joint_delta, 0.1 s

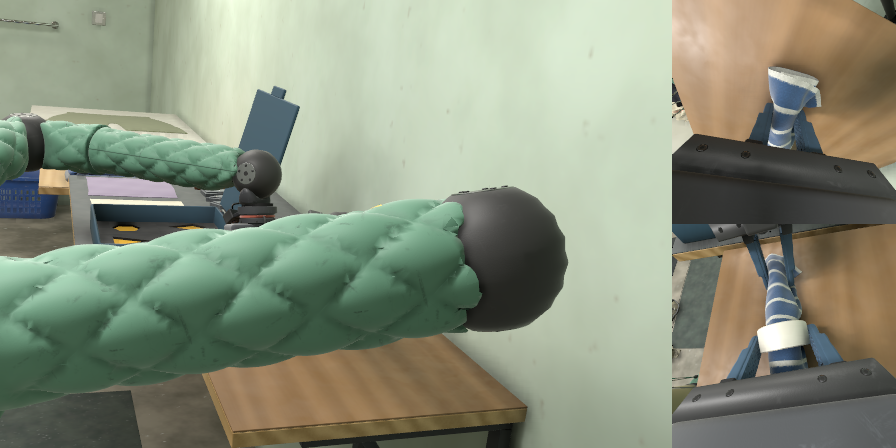R joints 104 21 -107 106 -63 31 155, 673 245 40, -6 71 -71, 100 9 0, 63. L joints 97 69 -94 117 102 -80 -41, 669 361 17, 1 -26 -97, 100 3 0, 29. Torso joints 484. Camera 215 -846 476, 43 87 -24, 90 -41 11

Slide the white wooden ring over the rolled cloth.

R504491498496500499507495 L500500500500500500500499
